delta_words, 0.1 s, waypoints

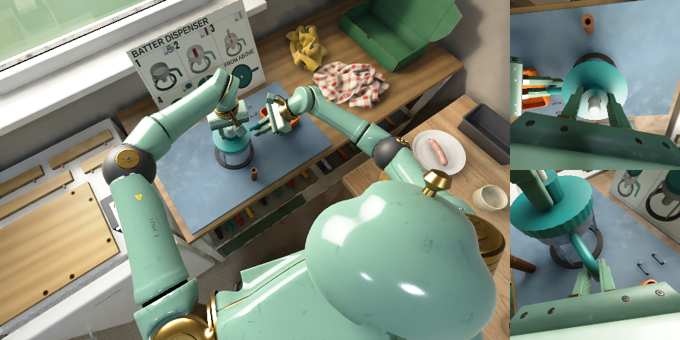R -6 820 500, -74 66 -12, -20 -5 98, 15. L -87 733 438, 0 100 0, -96 0 -27, 42. Base. Camera 877, -2 92 39, 100 2 0

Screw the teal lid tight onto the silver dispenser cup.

R right 0 tipaway 0 close 14 L down 1 near 2 tipaway 0 open 18 B500500500
